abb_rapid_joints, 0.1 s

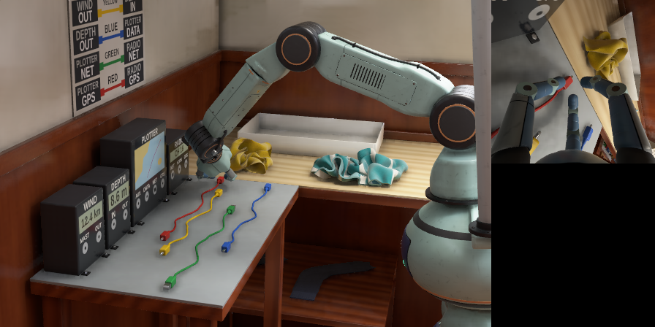R joints 8 58 76 105 -55 12, 591 -294 859, 8 -82 -57, -83 -37 41, 28, tips 0 -23 147, 19 11 147, -19 11 147. Torso joints 280. Base. Camera 15 1644 1487, 24 -93 -29, -97 -26 2
MoveAbsJ [8.3,57.7,76.0,105.4,-54.5,11.7], vmax, fine, tool0;
g_MoveTo 28.2;
Set_thumb [0.0,-22.7,146.5];
Set_index [18.8,11.0,146.6];
Set_middle [-18.9,11.0,146.6];
Set_torso [280.0];
Set_base [0.0,0.0,0.0];

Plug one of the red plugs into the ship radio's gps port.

MoveAbsJ [9.4,59.5,74.7,104.3,-52.9,12.1], vmax, fine, tool0;
g_MoveTo 29.4;
Set_thumb [0.0,-22.4,146.6];
Set_index [20.0,11.9,146.8];
Set_middle [-20.1,11.9,146.8];
Set_base [-0.1,0.3,0.0];
